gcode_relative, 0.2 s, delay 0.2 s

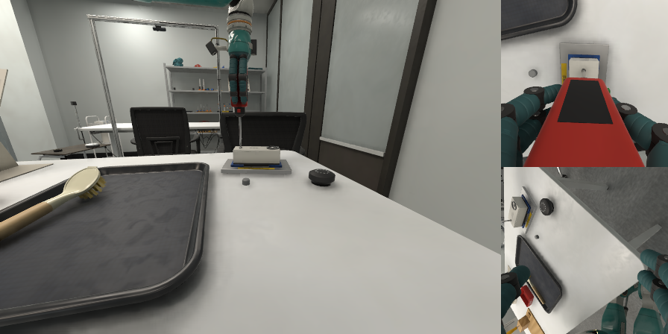R 437 -257 960, 23 60 -77, -27 -72 -64, 109, tips 0 -64 145, 12 63 146, -12 62 147. L 650 258 946, 0 0 -100, 95 31 1, 36, tips 0 25 145, 12 -27 146, -12 -27 146. Base. Head 22 17. Camera 177 36 915, 88 36 -30, 38 -93 0

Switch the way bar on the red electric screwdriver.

T1 G91 G1 X0.0 Y0.0 Z0.0 A0.0 B0.0 C0.0 S109.8
T2 G91 G1 X0.6 Y0.0 Z-7.3 A0.0 B0.0 C0.0 S20.2
